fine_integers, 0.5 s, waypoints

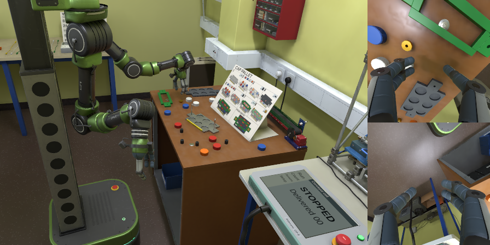R 206 -466 117, 16 0 -99, 55 83 9, 50, tips 0 -34 146, 12 33 146, -12 33 146. L 649 309 60, 1 -3 -100, -24 97 -3, 57, tips 0 38 146, 12 -36 147, -12 -36 147. Base. Camera -9 -1297 826, 34 79 -50, 93 -38 4
20648,-46588,11680,8729,28597,710,4995,0,-3401,14569,1151,3305,14637,-1152,3304,14637,64912,30885,5956,-3868,31145,-472,5733,0,3807,14571,1152,-3635,14679,-1151,-3636,14679,0,0,0

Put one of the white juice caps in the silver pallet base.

20678,-46650,11623,8729,28597,712,4994,0,-3386,14593,1151,3340,14642,-1151,3340,14642,68519,25612,5591,-2732,31256,-561,5784,0,3834,14574,1151,-3673,14683,-1151,-3673,14683,0,0,1
